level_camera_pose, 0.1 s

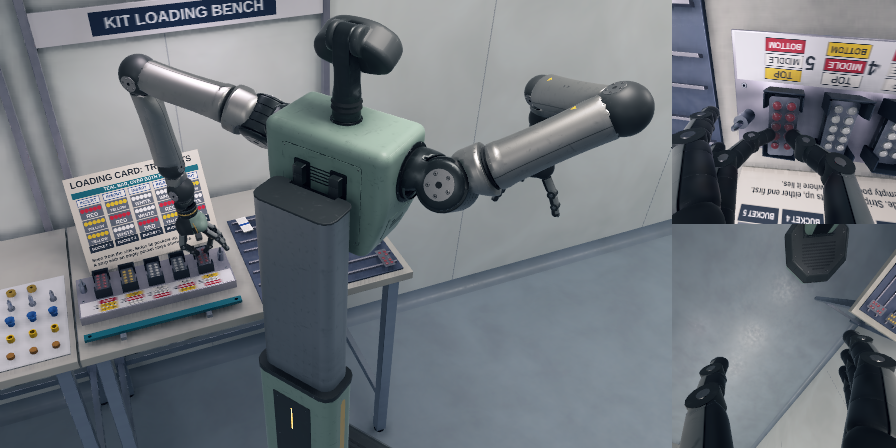R 489 913 1319, 0 100 0, -83 0 56, 126, tips 0 -75 145, 23 74 147, 0 74 147, -23 74 147. L -406 1237 1508, 10 99 4, -92 11 -37, 10, tips 0 11 145, 23 -79 145, 0 -18 146, -23 -77 145. Base. Camera 1312, 1 60 80, 100 -1 0
R622728580500600500417500556126t500500500i500500500m500500500r500500500 L399809627510599504408511463010t500500500i500500500m500500500r500500500 B500500500

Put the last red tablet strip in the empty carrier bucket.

L399813627510599504408511462000t500487494m500522491
